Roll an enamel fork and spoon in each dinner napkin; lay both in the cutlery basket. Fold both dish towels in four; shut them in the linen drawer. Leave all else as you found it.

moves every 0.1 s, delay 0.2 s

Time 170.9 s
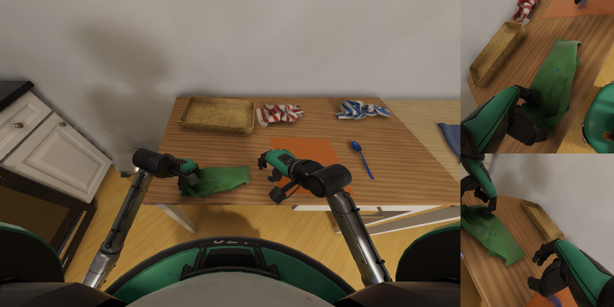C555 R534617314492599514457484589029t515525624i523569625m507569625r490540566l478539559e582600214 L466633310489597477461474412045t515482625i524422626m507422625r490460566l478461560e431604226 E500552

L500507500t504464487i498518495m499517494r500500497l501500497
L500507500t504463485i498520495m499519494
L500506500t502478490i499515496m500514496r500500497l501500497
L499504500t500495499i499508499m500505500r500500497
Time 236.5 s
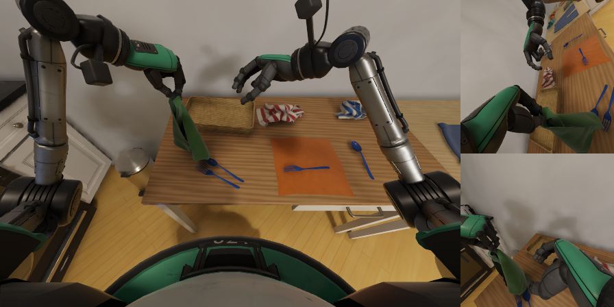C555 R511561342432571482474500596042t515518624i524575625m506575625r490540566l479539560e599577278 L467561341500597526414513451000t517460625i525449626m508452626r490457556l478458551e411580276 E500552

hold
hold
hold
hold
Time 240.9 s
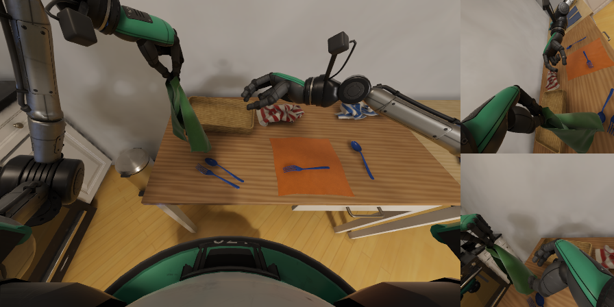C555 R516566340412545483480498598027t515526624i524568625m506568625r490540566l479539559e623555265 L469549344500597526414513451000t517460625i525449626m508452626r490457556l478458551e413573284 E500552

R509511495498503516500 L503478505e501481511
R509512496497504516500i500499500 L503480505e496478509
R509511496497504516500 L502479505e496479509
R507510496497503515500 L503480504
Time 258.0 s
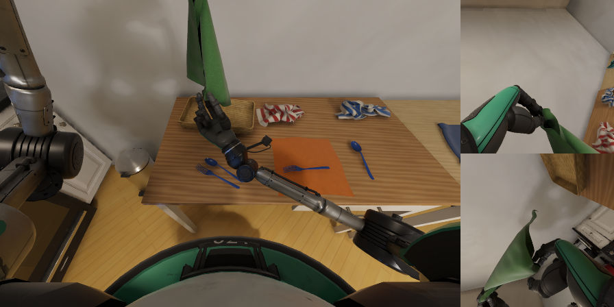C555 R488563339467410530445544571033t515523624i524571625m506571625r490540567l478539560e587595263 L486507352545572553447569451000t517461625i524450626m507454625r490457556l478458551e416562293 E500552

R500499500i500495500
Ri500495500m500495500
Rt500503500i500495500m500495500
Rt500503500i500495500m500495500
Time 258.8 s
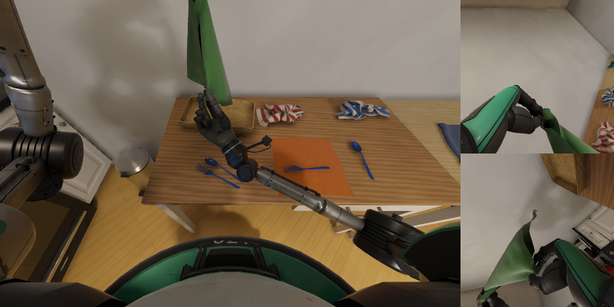C555 R488563339467410530445544571015t515530624i524560626m506560625r490540567l478539560e587596263 L486507352545572553447569451000t517461625i524450626m507454625r490457556l478458551e416562293 E500552

Rt500504500i500494500m500495500
Rt500504500i500494500m500495500
Rt500504500i500493499m500495500
Rt500504500m500495500
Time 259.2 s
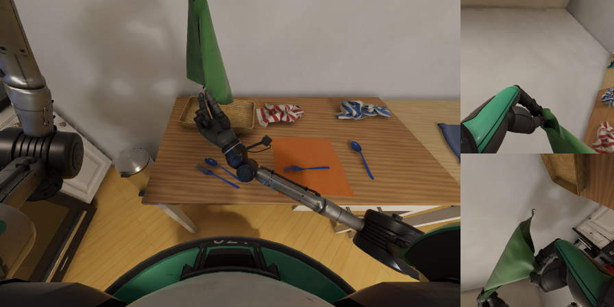C555 R488563339467410530445544571004t515535624i524553626m506554625r490540567l478539560e587596263 L486507352545572553447569451000t517461625i524450626m507454625r490457556l478458551e416562293 E500552

R501500499501500499500t500504500i500496499m500495500 L500500500500501501500
R505502497504499494500t500506500 L497504500499502502500
R509503495507498490500m500496499 L494508499499503502500
R512503494509497488500t501510497i498495498m500495497r500500499l500500499 L493511499499503502500
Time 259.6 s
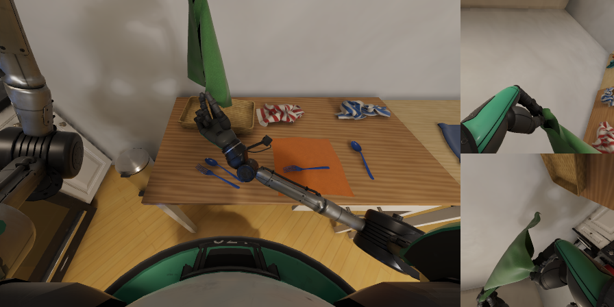C555 R488563339466411529445544571000t515536625i525549625m506550626r490540567l478539560e587595263 L485507352545572552446569452000t517461625i524450626m507454625r490457556l478458551e416562293 E500552

R511502494510497488500t502517494i497492497m499491495r500500497l501500497 L493511500499503503500
R511502494510497488500t502521492i496489496m498489494 L493512500498503504500
R510503494510497487500r500500497l501501497 L493512500498503503500
R511502494510497487500r500500497l501501497 L493512500499503503500
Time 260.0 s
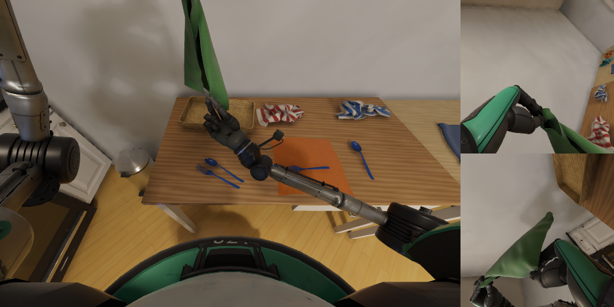C555 R492564336450415516450543575000t514539625i525549625m506547625r490540565l479539558e597589265 L483512352544575549441566453000t517461625i524450626m507454625r490457556l478458551e414564291 E500552

R511502493510497488500r500500497 L493512500499504503500
R511502493509497488500r500500497l500500498 L493511499498504503500
R510502494509498488500r500500497l500500498 L493511499498503503500
R509501494510497488500l500500498 L493512499499503504500
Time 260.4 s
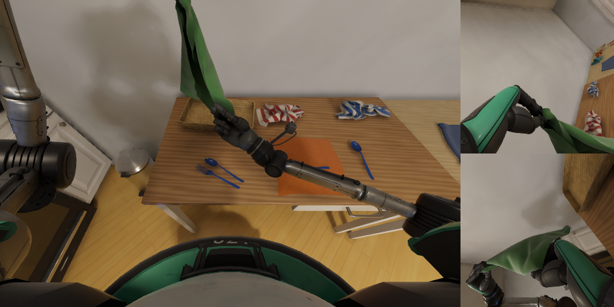C555 R496566333435424502454541579000t514542624i526549625m503544624r490540561l479540555e606581267 L480517352543578546436562455000t517461625i524450626m507454625r490457556l478458551e412565289 E500552

R509500494510497488500r500501497l500501498 L494514499499503504500
R509499495510497487500 L495514498499503503500
R508499495509497487500l500501499 L496514498498503503500
R508498494509497488500r500501499l500501499 L496513498499504503500
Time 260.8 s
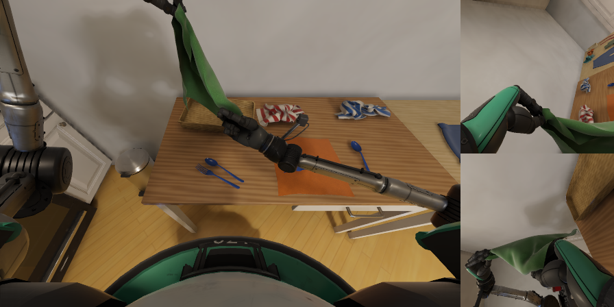C555 R499567330423437491458538583000t514542624i526549625m503544624r490540558l479540552e612572268 L477522351541581543431558456000t517461625i524450626m507454625r490457556l478458551e410567286 E500552

R509498494510497488500 L495513499499504503500
R509499495510497487500r499501499 L495514499499503503500
R509498495510497487500i494490496r499501499 L495514499498503503500
R508498495509497488500 L495514498498503503500
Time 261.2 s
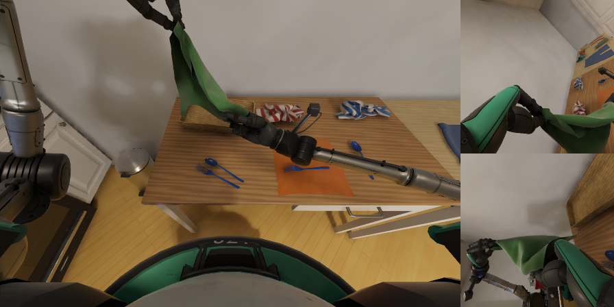C555 R503567328414453480461533586000t514542624i526549625m503544624r490541557l478541551e618563268 L475528350540583539427555459000t517461625i524450626m507454625r490457556l478458551e409569284 E500552

R508498495509497488500r500502499 L495513497499503503500
R507498495509497488500 L495513496499503503500
R507498495510497487500 L496514496499504504500
R506498496510497487500 L496515497499504504500
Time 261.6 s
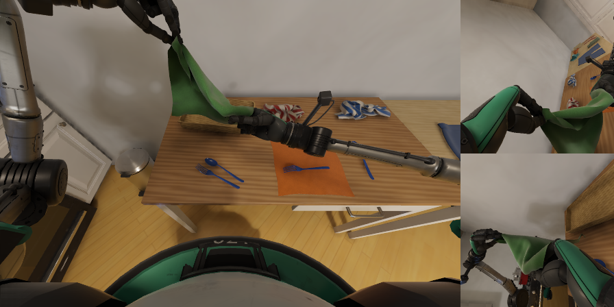C555 R506567325408472471463529589000t513542624i524550626m503544624r490543556l478542551e622554268 L473534349538585536423551461000t517461625i524450626m507454625r490457556l478458551e408570282 E500552

R505498496510497488500 L496515497498503503500
R505498495509497488500 L496515497498503503500
R506497495509497487500e504474499 L497514497499503503500
R506497495509497487500e503473499 L497514497499504503500
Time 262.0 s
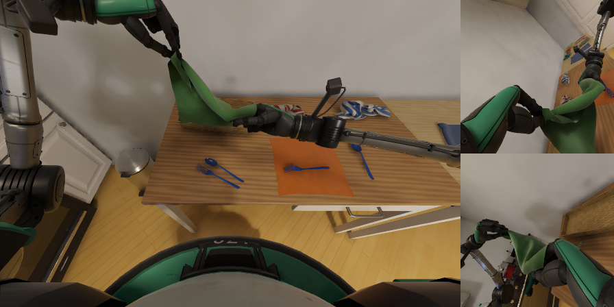C555 R508567323407493465464522591000t513542624i524550626m503544624r490543556l478542551e624546267 L471540348536588532419546464000t517461625i524450626m508453625r490457556l478458551e406572279 E500552

R506497495510497488500e502474499 L497514497499504503500e501505496
R505497495510496488500e502475498 L497514498499503503500
R505497495509496487500e501474499 L497515498498503503500
R503497496509497487500e499474499 L498514497498503504500e499500499
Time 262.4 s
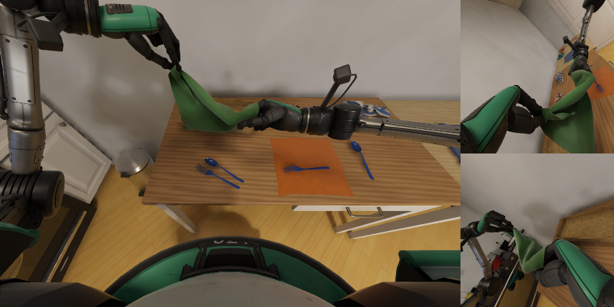C555 R511567321409514462464516592000t513542624i524550626m503544624r490543556l478542551e626536266 L470546347534589530415543468000t517461625i524450626m508453625r490457556l478458551e406574277 E500552

R502497496510497487500e498472499 L498516496499503504500
R502496496510497487500e494467501 L499516495499503503500
R502496496509497487500e493466501 L499516494499503503500
R501497497509497488500e492468500 L499516494498504503500
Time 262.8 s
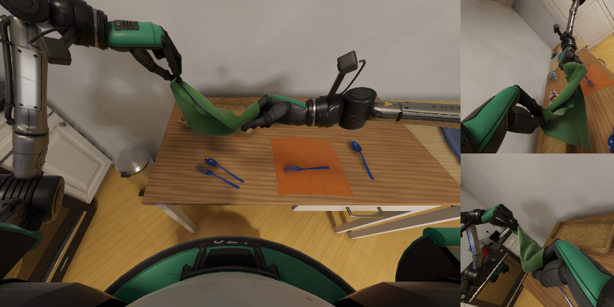C555 R512567319415535461463510592000t513542624i524550626m503544624r490543556l478542551e626526265 L469553345530592526412538470000t517461625i524450626m508453625r490457556l478458551e405575275 E500552

R500498499508497491500 L498515495499504503500
R500500500505498495500 L499516496499503503500
L500515496499503503500
R500499500 L500509497
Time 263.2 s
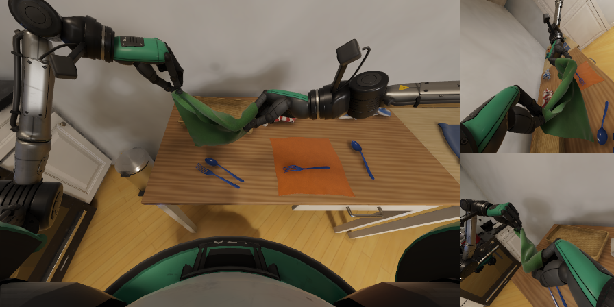C555 R513567319422551464460505592000t513542624i524550626m503544624r490543556l478542551e623513265 L468559343528593523409534474000t517461625i524450626m508453625r490457556l478458551e405577273 E500552

hold
hold
hold
hold
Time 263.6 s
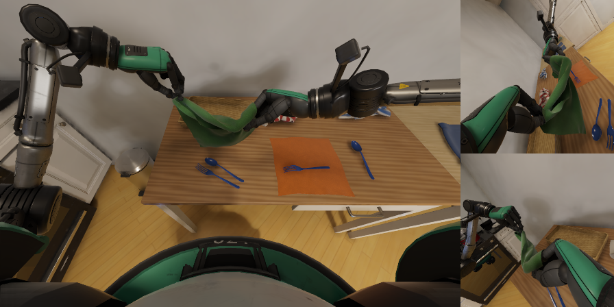C555 R513566319423552464460505592000t513542624i524550626m503544624r490543556l478542551e622512266 L468563342527594522408532476000t517461625i524450626m508453625r490457556l478458551e404578271 E500552

hold
hold
hold
hold
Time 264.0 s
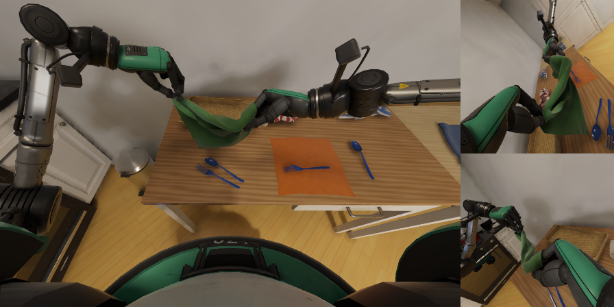C555 R513566319423552464460505592000t513542624i524550626m503544624r490543556l478542551e623512266 L468563342527594522408532476000t517461625i524450626m508453625r490457556l478458551e404578271 E500552

hold
hold
R500500502504500501500 L500500502
R500500505507501502500 L500500504
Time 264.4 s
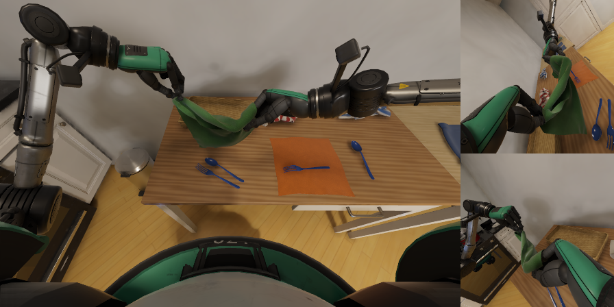C555 R513566319423552464460505592000t513542624i524550626m503544624r490543556l478542551e623512266 L468562342527594522408532476000t517461625i524450626m508453625r490457556l478458551e404578271 E500552

R500500506509501503500 L499501504
R500500506510501503500 L499501505
R499500508513502503500 L498501506
R499500510515503502500 L498501507
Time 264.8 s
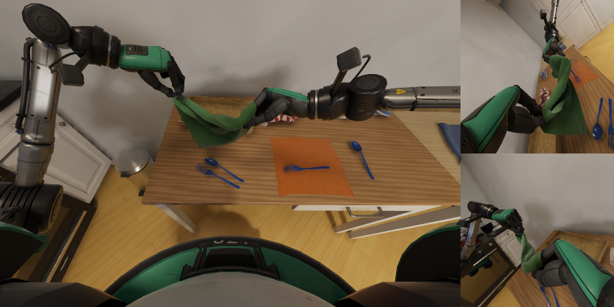C555 R513567321421553469461494592000t513542624i524550626m503544624r490543556l478542551e624516265 L468563343527594522408532476000t517461625i524450626m508453625r490457556l478458551e405578272 E500552

R499500511515505501500 L498502507
R499500511515506500500 L498502508
R498500511514506499500 L498501508
R498500512512506497500 L498501507
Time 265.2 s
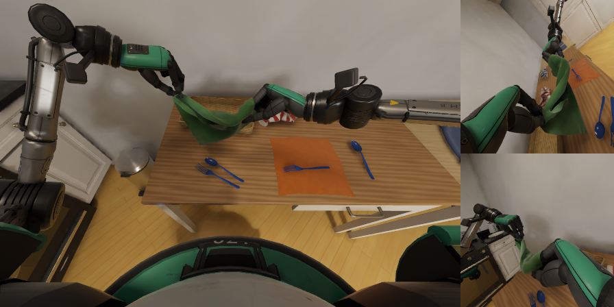C555 R512567326419556485466475591000t513542624i524550626m503544624r490543556l478542551e626524264 L467564346527594522408532476000t517461625i524450626m508453625r490457556l478458551e405577273 E500552

R498499512510506495500 L498501507
R498499511509505494500 L498501507
R497499511507505493500e495489509 L497501508
R497499512506505492500 L497501508
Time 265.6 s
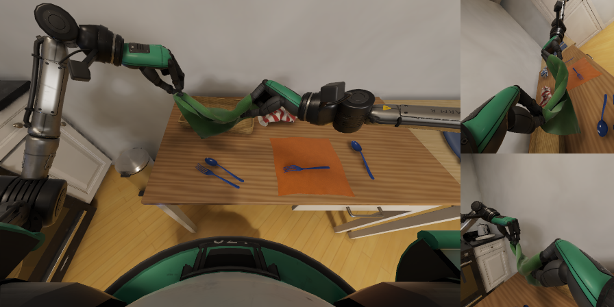C555 R512567331421561501471462588000t513542624i524550626m503544624r490543556l478542551e626527266 L466564349527594522408532476000t517461625i524450626m508453625r490457556l478458551e406577275 E500552

R497500512505504490500 L498501508
R497500512504502488500 L498502508
R497499511502500487500 L498501507
R497498508501499487500 L499500505
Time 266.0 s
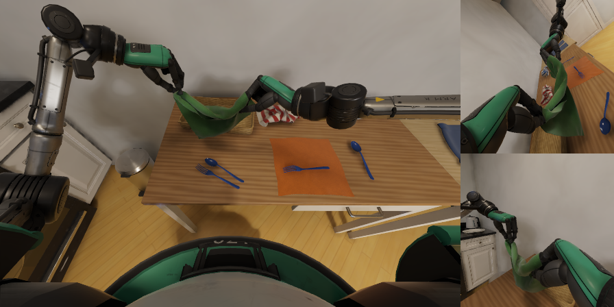C555 R511568336429570511471458586000t513542624i524550626m503544624r490543556l478542551e622521271 L465565353527594522408532476000t517461625i524450626m508453625r490457556l478458551e407576276 E500552

R498498504500498487500
R498498502499496487500 L500499500
R499499501499495488500
R500499501499494489500e479473501
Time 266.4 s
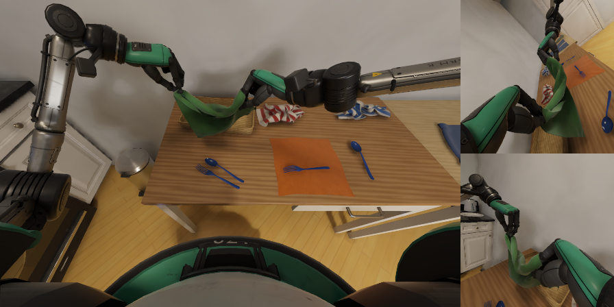C555 R510568339443581510462463585000t513542624i524550626m503544624r490543556l478542551e614506275 L465565355527594522408532476000t517461625i524450626m508453625r490457556l478458551e408575277 E500552

R499499500499494491500e486483500
R499499500499496495500
hold
L500499500
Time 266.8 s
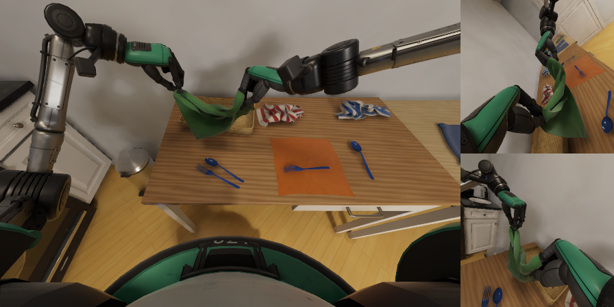C555 R510568339454589505451470582000t513542624i524550626m503544624r490543556l478542551e606494275 L465565355527594522408532476000t517461625i524450626m508453625r490457556l478458551e408575277 E500552

hold
hold
hold
hold
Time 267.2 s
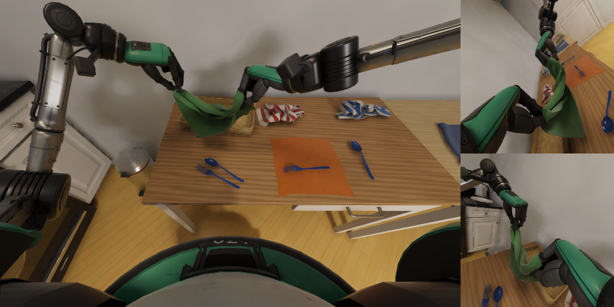C555 R510568339455589504450471581000t513542624i524550626m503544624r490543556l478542551e605493275 L465565355527594522408532476000t517461625i524450626m508453625r490457556l478458551e407575277 E500552

hold
hold
hold
hold
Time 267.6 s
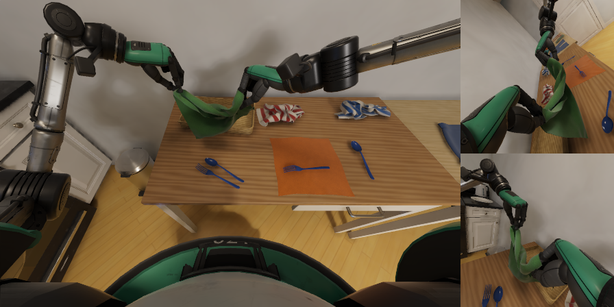C555 R510568339455589504450471581000t513542624i524550626m503544624r490543556l478542551e605493275 L465565355527594522408532476000t517461625i524450626m508453625r490457556l478458551e407575277 E500552

hold
hold
R500499500e502502500
Re504505501
Re507509501
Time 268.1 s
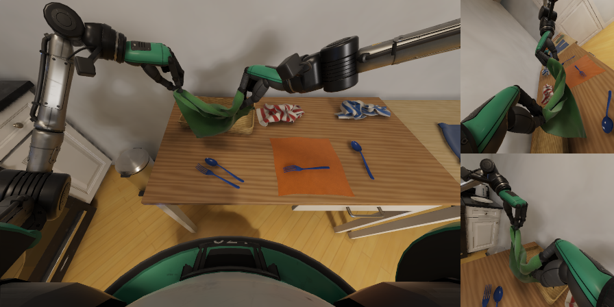C555 R510568339455589504450471581000t513542624i524550626m503544624r490543556l478542551e605493275 L465565355527594522408532476000t517461625i524450626m508453625r490457556l478458551e407575277 E500552

Re508512501
Re510515501
Re511518502
Re513522502
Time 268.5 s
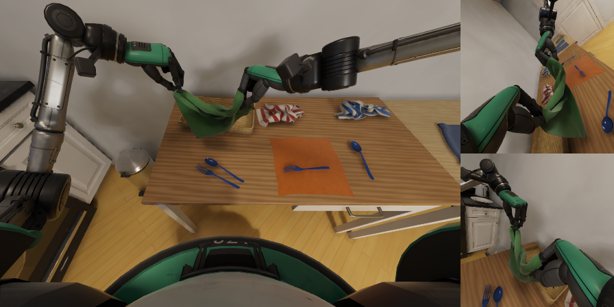C555 R510567340455589504450470582000t513542624i524550626m503544624r490543556l478542551e608496275 L465565355527594522408532476000t517461625i524450626m508453625r490457556l478458551e407575277 E500552

Re514527502
Re514531502
R500500500e514534502
Re512535502
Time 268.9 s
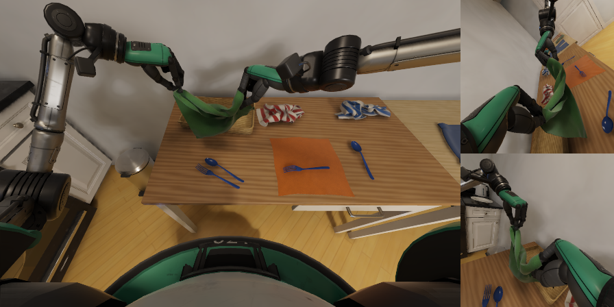C555 R510567339455589504450471582000t513542624i524550626m503544624r490543556l478542551e613505276 L465565355527594522408532476000t517461625i524450626m508453625r490457556l478458551e407575277 E500552

Re510533501
Re507530501
Re506530501
Re503531500
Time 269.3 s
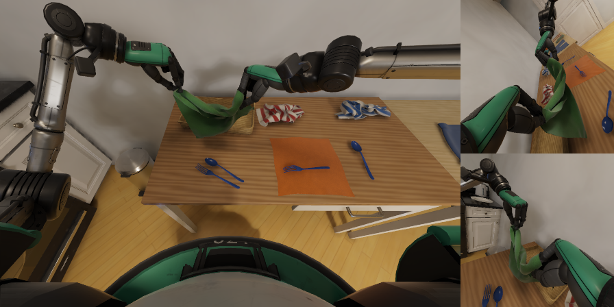C555 R510568339455589504450471582000t513542624i524550626m503544624r490543556l478542551e617518277 L465565355527594522408532476000t517461625i524450626m508453625r490457556l478458551e407575277 E500552

Re503531500
Re501529500
Re500528500
Re497530501
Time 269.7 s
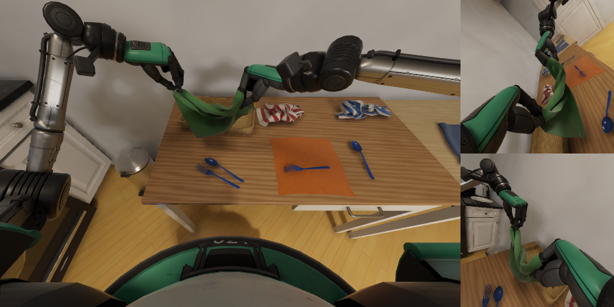C555 R510567339455589504450471582000t513542624i524550626m503544624r490543556l478542551e619531277 L465565355527594522408532476000t517461625i524450626m508453625r490457556l478458551e407575277 E500552

Re498530499
Re494532500
Re492533500
Re491533499
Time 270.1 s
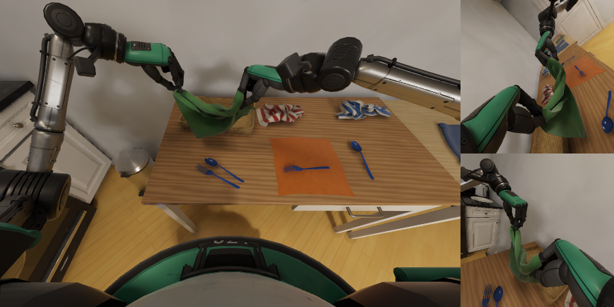C555 R510568339455589504450471581000t513542624i524550626m503544624r490543556l478542551e619543277 L465565355527594522408532476000t517461625i524450626m508453625r490457556l478458551e407575277 E500552

Re493523499
hold
hold
hold
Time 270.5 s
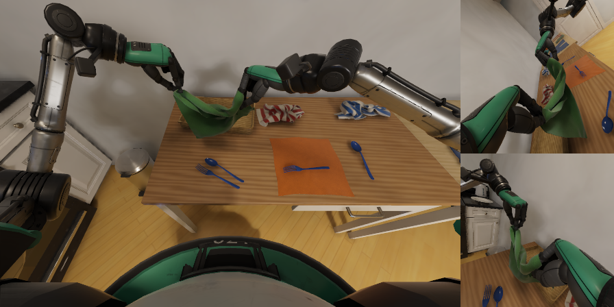C555 R510568339455589504450471582000t513542624i524550626m503544624r490543556l478542551e616555277 L465565355527594522408532476000t517461625i524450626m508453625r490457556l478458551e407575277 E500552

R495504502 L494504498500498500500
R490509505 L488509496500497500500
R485513506 L484512495500496500500
R483512506 L484512496499496500500
